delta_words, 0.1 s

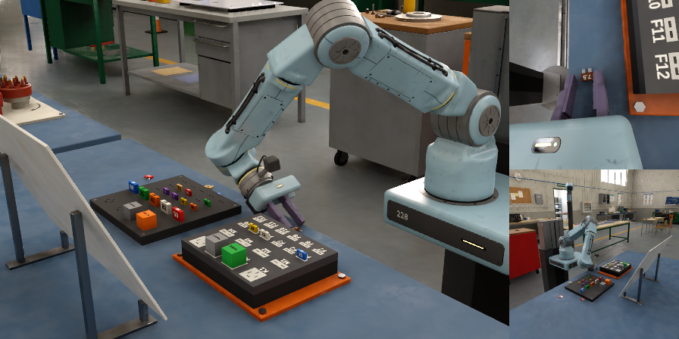R 50 522 1110, 56 56 -61, -73 -1 -68, 26. Base. Camera 537, -1 35 94, 100 2 0

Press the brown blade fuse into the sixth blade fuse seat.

R down 1 close 1 B500500500
